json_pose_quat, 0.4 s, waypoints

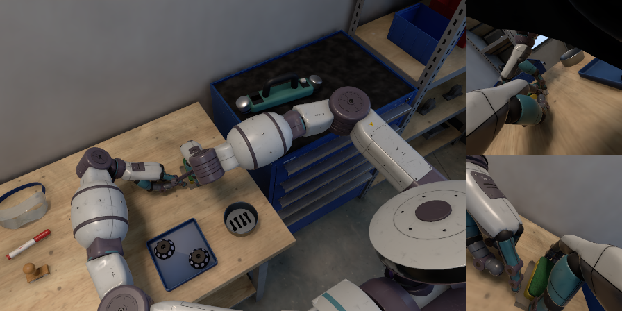R 775 266 31, 13 -2 -99, 98 -16 14, 92, tips 24 0 153, 30 112 155, 5 112 154. L 773 395 7, -5 -20 -98, 18 96 -20, 0, tips 44 -96 117, 40 -136 150, 7 -50 80. Camera 121 438 1032, 51 -26 -82, -49 -87 -3
{"right": {"position": [0.775, 0.266, 0.031], "rotation": [0.050, 0.759, 0.648, 0.046], "gripper": 0.092, "thumb": [0.024, 0.000, 0.153], "index": [0.030, 0.112, 0.155], "middle": [0.005, 0.112, 0.154]}, "left": {"position": [0.773, 0.395, 0.007], "rotation": [0.014, -0.093, -0.990, 0.102], "gripper": 0.000, "thumb": [0.044, -0.096, 0.117], "index": [0.040, -0.136, 0.150], "middle": [0.007, -0.050, 0.080]}}

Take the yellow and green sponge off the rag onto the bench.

{"right": {"position": [0.776, 0.266, 0.029], "gripper": 0.091, "thumb": [0.024, 0.001, 0.153], "index": [0.030, 0.112, 0.154]}, "left": {"index": [0.040, -0.136, 0.149]}}
